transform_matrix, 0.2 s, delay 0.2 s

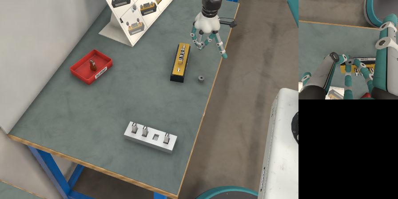R 422 -511 944, 0 0 -100, 75 66 0, 22, tips 0 -11 146, 110 -36 132, 13 19 150, -14 19 150, -113 -37 129. Base. Camera 305 443 1783, 21 -57 -80, -94 -35 0
matrix: -0.657 0.754 0.001 0.422 0.754 0.657 0.000 -0.511 -0.001 0.000 -1.000 0.944; gripper: 0.022; thumb: 0.000 -0.011 0.146; index: 0.110 -0.036 0.132; middle: 0.013 0.019 0.150; ring: -0.014 0.019 0.150; little: -0.113 -0.037 0.129
base: 0.000 0.000 0.000

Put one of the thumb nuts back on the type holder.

matrix: -0.840 0.542 0.009 0.444 0.542 0.840 -0.004 -0.510 -0.010 0.002 -1.000 0.950; gripper: 0.007; thumb: 0.000 -0.004 0.142; index: 0.114 -0.037 0.127; middle: 0.010 0.014 0.147; ring: -0.011 0.014 0.148
